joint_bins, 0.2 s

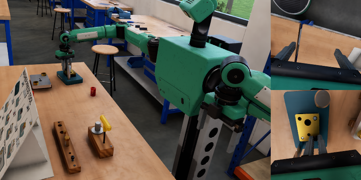R joints 69 93 -78 82 -88 81 -114, 429 -740 948, 0 0 -100, 97 23 0, 12. L joints 122 90 -88 132 -66 114 -133, 333 417 1172, 0 0 -100, 0 100 0, 110. Torso joints 649. Base. Camera 893 802 1592, -50 -75 -43, -85 51 11

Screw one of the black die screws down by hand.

124 127 132 128 126 129 208 0 128 128 128 128 128 128 128 255 128 128 128 128
